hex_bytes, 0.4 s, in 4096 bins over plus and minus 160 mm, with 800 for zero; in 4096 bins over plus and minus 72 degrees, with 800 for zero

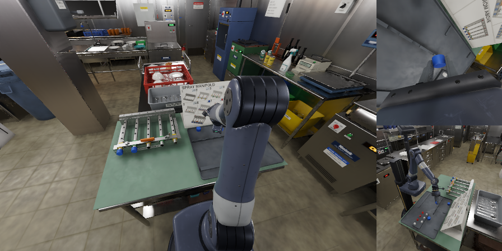R 201 555 552, 31 87 38, 29 -47 83, 31. Base. Camera 656, 0 69 72, 100 0 0

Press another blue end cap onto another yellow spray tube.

C234F45AC7D29019C4FFF800800800
